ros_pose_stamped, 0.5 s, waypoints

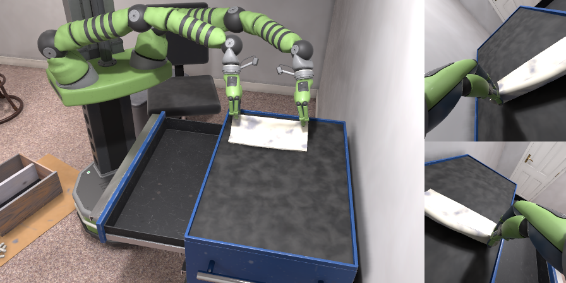R 720 221 1031, 5 10 -99, 74 -67 -2, 0, tips 17 30 146, 16 48 143, 6 36 74. L 884 394 1031, 16 11 -98, -76 65 -5, 0, tips 16 -31 147, 15 -49 143, 6 -36 76. Camera 1705 -522 1835, -67 43 -60, 54 84 0
right_pose: {position: {x: 0.7197, y: 0.2212, z: 1.0312}, orientation: {x: -0.913, y: -0.403, z: -0.045, w: 0.033}}
right_gripper: {position: 0.0000}
right_thumb: {thumb_x: 0.0167, thumb_y: 0.0302, thumb_z: 0.1464}
right_index: {index_x: 0.0159, index_y: 0.0478, index_z: 0.1432}
right_middle: {middle_x: 0.0063, middle_y: 0.0358, middle_z: 0.0741}
left_pose: {position: {x: 0.8838, y: 0.3938, z: 1.0310}, orientation: {x: -0.418, y: 0.903, z: 0.016, w: 0.097}}
left_gripper: {position: 0.0000}
left_thumb: {thumb_x: 0.0161, thumb_y: -0.0315, thumb_z: 0.1469}
left_index: {index_x: 0.0149, index_y: -0.0494, index_z: 0.1428}
left_middle: {middle_x: 0.0064, middle_y: -0.0355, middle_z: 0.0759}

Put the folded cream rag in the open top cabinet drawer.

right_pose: {position: {x: 0.7386, y: 0.1721, z: 1.0975}, orientation: {x: -0.877, y: -0.479, z: -0.001, w: 0.016}}
right_thumb: {thumb_x: 0.0179, thumb_y: 0.0682, thumb_z: 0.1394}
right_index: {index_x: 0.0201, index_y: 0.0168, index_z: 0.1244}
right_middle: {middle_x: 0.0072, middle_y: 0.0359, middle_z: 0.0692}
left_pose: {position: {x: 0.8681, y: 0.3706, z: 1.0976}, orientation: {x: -0.493, y: 0.869, z: 0.002, w: 0.034}}
left_thumb: {thumb_x: 0.0184, thumb_y: -0.0690, thumb_z: 0.1395}
left_index: {index_x: 0.0202, index_y: -0.0205, index_z: 0.1253}
left_middle: {middle_x: 0.0072, middle_y: -0.0356, middle_z: 0.0722}
